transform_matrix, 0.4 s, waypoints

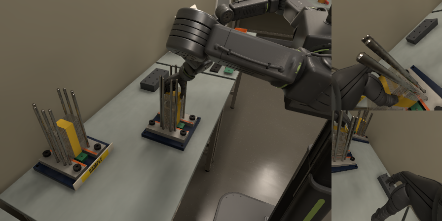R 503 -309 245, 0 0 -100, 92 40 0, 77, tips 13 -6 105, 20 84 105, 6 83 105, -9 34 55, -18 33 50. L 502 13 180, 0 1 -100, -100 1 0, 50, tips 13 -9 105, 20 -71 105, 5 -71 105, -9 -36 47, -18 -35 43. Base. Camera 215 734 691, 33 -72 -61, -91 -42 1
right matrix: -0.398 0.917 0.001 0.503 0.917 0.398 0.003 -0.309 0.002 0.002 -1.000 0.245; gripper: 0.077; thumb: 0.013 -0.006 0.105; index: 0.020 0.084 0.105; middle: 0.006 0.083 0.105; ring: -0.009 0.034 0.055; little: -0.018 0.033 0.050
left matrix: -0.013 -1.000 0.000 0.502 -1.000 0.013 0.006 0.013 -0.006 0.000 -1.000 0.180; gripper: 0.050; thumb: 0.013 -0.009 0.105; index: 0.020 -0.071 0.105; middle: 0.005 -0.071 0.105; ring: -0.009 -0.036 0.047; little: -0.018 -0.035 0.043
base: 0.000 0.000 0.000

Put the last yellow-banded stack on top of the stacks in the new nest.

right matrix: -0.398 0.917 0.001 0.503 0.917 0.398 0.002 -0.308 0.002 0.002 -1.000 0.245; index: 0.020 0.083 0.105; middle: 0.005 0.083 0.105
left matrix: -0.013 -1.000 0.000 0.501 -1.000 0.013 0.005 0.013 -0.005 0.000 -1.000 0.170; gripper: 0.035; thumb: 0.013 -0.030 0.101; index: 0.018 -0.061 0.105; middle: 0.005 -0.060 0.103
